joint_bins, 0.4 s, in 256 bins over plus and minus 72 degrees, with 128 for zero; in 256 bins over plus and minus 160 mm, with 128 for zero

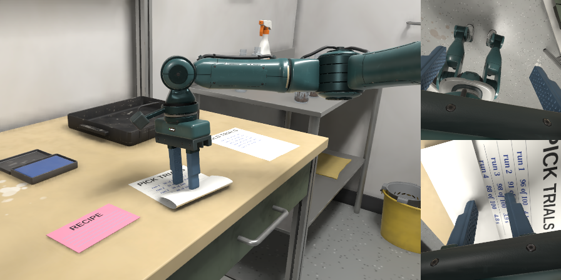R joints 27 71 -24 76 79 -95 -39, 396 -542 16, -8 11 -99, 56 -82 -13, 36. L joints 135 7 -94 81 -45 98 -103, 350 -37 385, 0 0 -100, 0 -100 0, 110. Torso joints 421. Camera 499 170 356, -19 -92 -33, -98 19 4

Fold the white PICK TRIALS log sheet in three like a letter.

118 135 129 142 125 141 138 87 128 128 128 128 128 128 128 255 128
